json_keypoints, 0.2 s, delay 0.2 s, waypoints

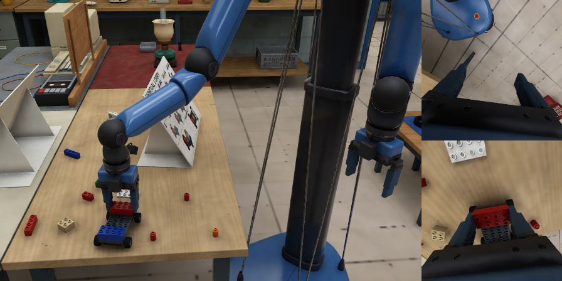R 574 -322 53, 1 0 -100, -47 88 0, 62. L 293 239 199, 0 0 -100, 39 92 0, 94. Base. Camera 1144 348 737, -73 -48 -49, -56 83 1
{"right": {"points": [573.0, -322.6, 173.4, 593.1, -358.5, 53.4, 554.2, -286.0, 53.4]}, "left": {"points": [293.1, 239.7, 319.5, 314.9, 291.9, 199.3, 270.5, 186.9, 199.6]}, "base": [0.0, 0.0, 0.000]}

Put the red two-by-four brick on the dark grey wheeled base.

{"right": {"points": [570.8, -321.3, 164.5, 588.7, -353.1, 44.6, 554.6, -289.1, 44.5]}, "left": {"points": [292.6, 239.9, 319.4, 314.7, 292.1, 199.3, 270.8, 186.9, 199.6]}, "base": [0.3, 0.0, 0.000]}
